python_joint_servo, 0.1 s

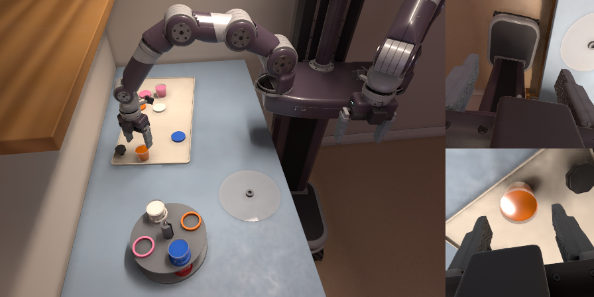R joints 81 55 14 73 0 38 -58, 136 -670 94, 0 0 -100, -38 -92 0, 74. L joints -34 -4 36 91 0 56 34, 350 -7 323, 0 0 -100, 0 -100 0, 94. Torso joints 772. Base. Camera 914 -360 853, -70 0 -72, 0 100 0
right.servo_j([1.413, 0.961, 0.243, 1.270, -0.003, 0.669, -1.016])
right.gripper.move(0.074)
left.servo_j([-0.588, -0.068, 0.634, 1.596, 0.001, 0.979, 0.588])
left.gripper.move(0.094)
torso.move(0.772)
base.move(0.000, 0.000, 0.000)

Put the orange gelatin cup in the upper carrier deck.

right.servo_j([1.413, 0.973, 0.245, 1.263, -0.003, 0.662, -1.016])
